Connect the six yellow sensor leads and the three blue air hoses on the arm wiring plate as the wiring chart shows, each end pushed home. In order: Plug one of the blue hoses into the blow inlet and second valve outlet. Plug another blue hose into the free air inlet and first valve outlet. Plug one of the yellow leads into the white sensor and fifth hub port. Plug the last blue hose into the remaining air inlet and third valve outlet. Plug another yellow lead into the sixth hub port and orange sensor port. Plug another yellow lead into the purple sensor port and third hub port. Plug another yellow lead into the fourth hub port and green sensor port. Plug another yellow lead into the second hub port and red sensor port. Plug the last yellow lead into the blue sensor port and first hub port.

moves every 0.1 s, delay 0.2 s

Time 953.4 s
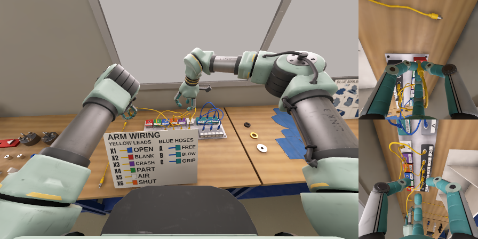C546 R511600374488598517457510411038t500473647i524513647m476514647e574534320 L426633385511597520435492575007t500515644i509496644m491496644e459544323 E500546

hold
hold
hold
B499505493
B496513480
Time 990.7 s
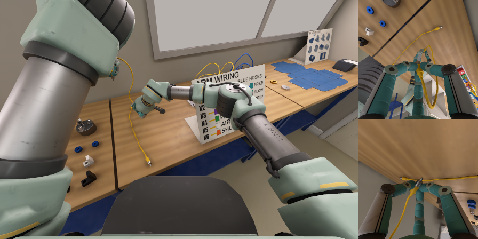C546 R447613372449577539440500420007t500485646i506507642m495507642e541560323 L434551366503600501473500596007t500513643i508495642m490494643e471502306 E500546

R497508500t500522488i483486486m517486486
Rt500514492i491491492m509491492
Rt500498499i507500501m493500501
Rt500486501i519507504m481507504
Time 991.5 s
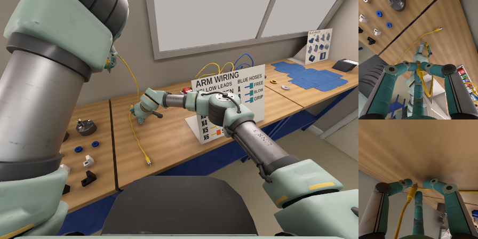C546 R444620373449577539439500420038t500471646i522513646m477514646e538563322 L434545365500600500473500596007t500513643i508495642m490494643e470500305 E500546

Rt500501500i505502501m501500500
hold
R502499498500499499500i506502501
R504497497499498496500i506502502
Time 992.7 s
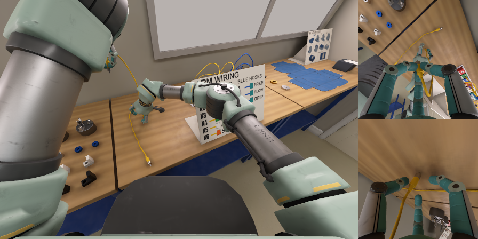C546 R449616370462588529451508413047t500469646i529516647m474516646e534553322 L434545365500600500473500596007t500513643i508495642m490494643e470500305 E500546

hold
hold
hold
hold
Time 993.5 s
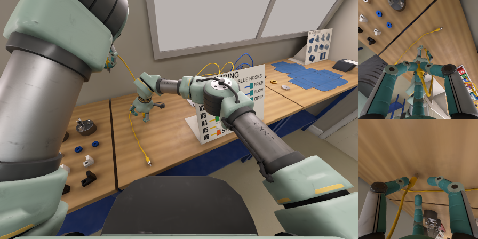C546 R451614369467591525456508411046t500469646i527516647m474516646e532551321 L434545365500600500473500596007t500513643i508495642m490494643e470500305 E500546

R514495480498503501500 Lt499476484i476516479m527520475e496500502
R515494486496507502500
R513495496494509503500
R506497510494509503500
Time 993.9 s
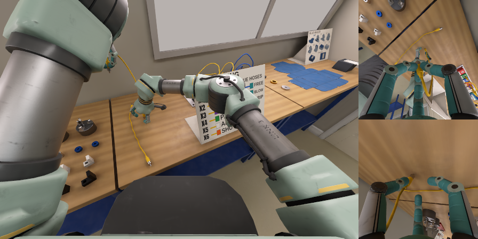C546 R453614364467591525454507412046t500469646i527516647m474516646e538548322 L435545365500600500473500596007t500513643i508495643m490494643e470500305 E500546

R499499520496507503500
R493503523
R490508521499502501500
R491511515
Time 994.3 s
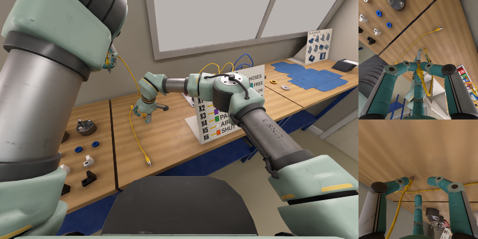C546 R455614369466591523446501416046t500469646i527516647m474516646e536550322 L434546365500600500473500596007t500513643i508495643m490494643e470500305 E500546

R494512509
R497508504
hold
hold
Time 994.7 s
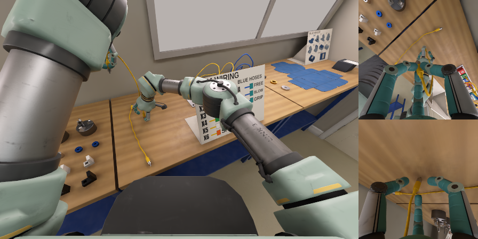C546 R452617373466591522445500416046t500469646i527516647m474516646e531554321 L434546365500600500473500596007t500513643i508495643m490494643e470500304 E500546

Rt500504500i496498500m503498500
Rt500512500i490494500m510494500
R501499498t500509500i492495500m508495500
Rt500508497i489494496m511493496
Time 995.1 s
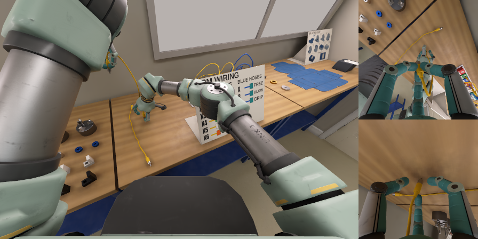C546 R452618373466591522445500416042t500471646i525515647m475515647e530554321 L434546365500600500473500596007t500513643i508495643m490494643e470500304 E500546

Rt500502500i497498500m502498500
Rt500507498i491495496m509495496 Lt499476483i476516480m527520474
Rt500517492i479488487m521488487
Rt500501500i498499500m502499500
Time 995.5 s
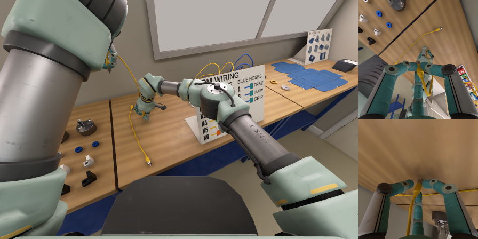C546 R452618373466591522445500416019t500482645i515509645m485508645e530554321 L434546365500600500473500596007t500513643i508495643m490494643e470500305 E500546

Rt500506497i492495496m508496496
hold
Ri492495496m508495496
Rt500505498i495496497m505496497
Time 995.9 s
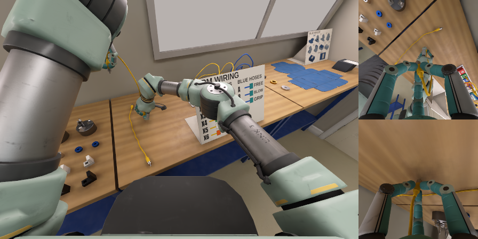C546 R452618373466591522445500416010t500485644i510506643m490506643e530554321 L434546365500600500473500596007t500513643i508495643m489495643e470500304 E500546

Rt500504499i496497498m504497498
Rt500503499i497498499m503498499
Rt500502499i498499499m502499499
Rt500501500i500499500m500499500
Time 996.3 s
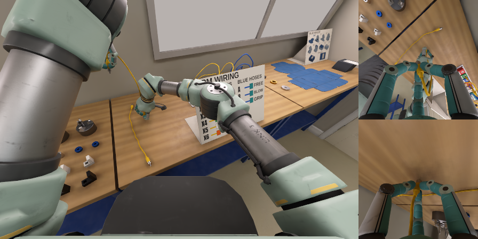C546 R452618373466591522445500416010t500485645i510506644m489506644e530554321 L434546365500600500473500596007t500513643i508495643m489495643e470500304 E500546

Rt500502499i499499499m502499499
Rt500508496i492495495m509495495
Rt500514493i484491490m516491490
Rt500514493i484490490m516490490 Lt499475483i477516481
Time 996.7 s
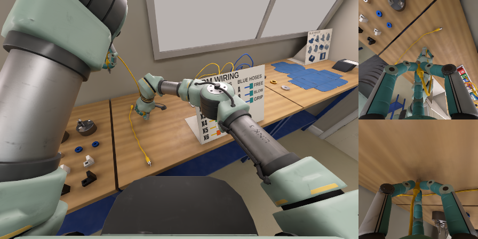C546 R452618373466591522445500416011t500484645i511506644m489506644e530554321 L434546365500600500473500596007t500513643i508495643m489495643e470500304 E500546

Rt500518490i480488485m520487485
Rt500525484i472483476m528483476
Rt500526482i471482474m529483474
hold
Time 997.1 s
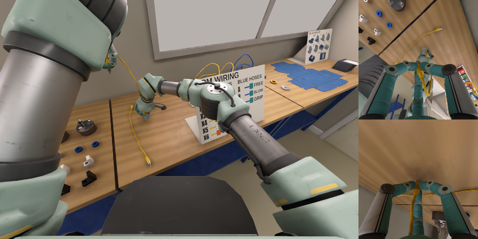C546 R452618373466591522445500416008t500486644i509505643m490505643e530554321 L434546365500600500473500596007t500513643i509496643m490495643e470500304 E500546

hold
Rm529482474
hold
hold
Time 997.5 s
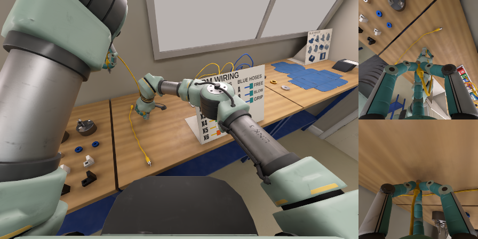C546 R452618373466591522445500416007t500487644i508505643m490505643e530554321 L434546365500600500473500596007t500513643i509496643m490495643e470500304 E500546

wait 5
Lt499475482
hold
hold
hold
R504493500 L499501497
R507486501 L496503495
R512473504500501500500 L490507493
R517461506i473481474 L485511490500500501500
R522448508 L480516487
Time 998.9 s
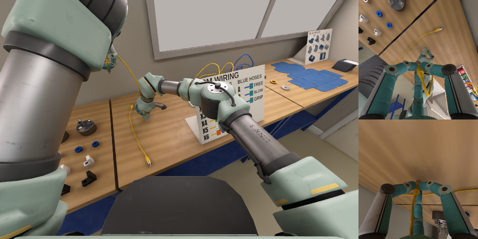C546 R453616373466591522445500416007t500487644i508505643m490505643e531552321 L434546364500600500473500596007t500513643i509495643m490494643e470500304 E500546

R526440509 L477519485
R526439510 L477519486t499475482i478515481
R524444509 L478517487
R519456506 L482513489
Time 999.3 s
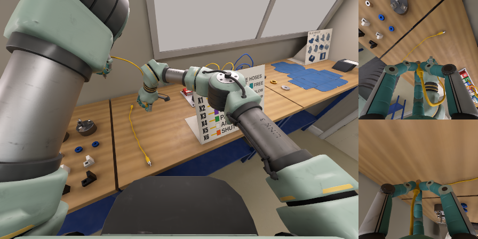C546 R459601377466591523444500417007t500486644i509505643m491505643e537542322 L427552361500600500473500596007t500513643i509495643m490494643e470500305 E500546

R514468504 L487509492
R509480502 L493505495
Rm528481475
hold
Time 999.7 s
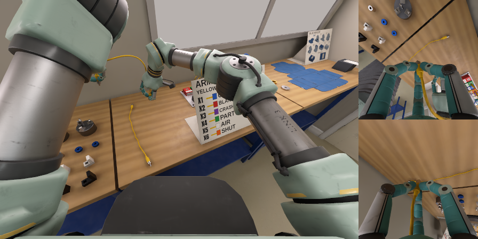C546 R464588379466591523444500417007t500486644i509505643m491505643e540535321 L422556358500600500473500596007t500513643i509495643m490494643e469501306 E500546

hold
hold
L501498498
hold
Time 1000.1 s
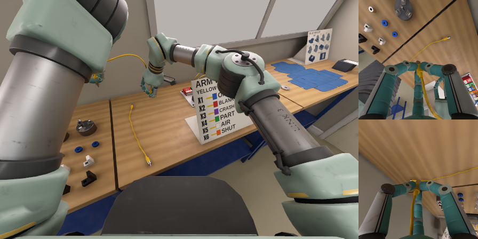C546 R465586379466591522444500417007t500486644i509505643m490505643e540535321 L421557358500600500473500596007t500513643i509495643m490494643e469501306 E500546

R501495498 L501495498
R501489498e497494500 L501488498e497492502
R501480498e497485500 L501480498e497483502
R501471498e497476500 L501471498e496475502
R502465498e497471499 L501465498e495471502
R502464498e496470499 L501464499e495471502
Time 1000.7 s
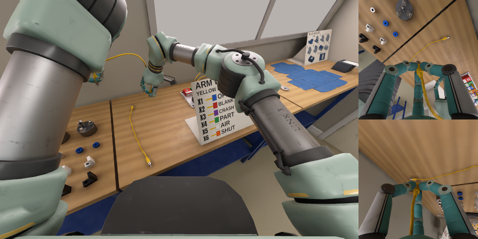C546 R465586379466591523444500417007t500486644i509505643m490505643e540536321 L421556358500600500473500596007t500513643i509495643m490494643e469501305 E500546

R502466498e496471500 L501466499t499475482i478515482e496472502
R501469498e496473500 L501469499e497473503
R501469498e496473500 L501469499t499475482e497473503
R501469498e497473500 L501469498t499475482e498473503
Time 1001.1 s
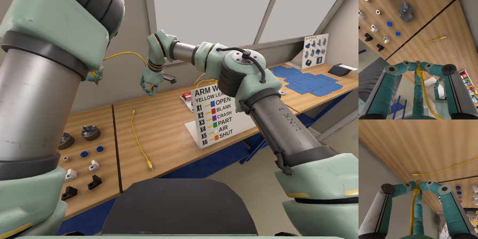C546 R465584379466591523444500417007t500486644i509505643m490505643e540534321 L421555358499600500473500596007t500513643i509495643m490494643e468500305 E500546

R501468498e497473500 L501468498t499475482m527521473e498473503
R501468498e497472500 L501468498t499475482e498473503
R502468498e497472500 L501468498t499474482e497472503
R502469498t500526483i473480475e497473500 L501469499t499474482e497473503
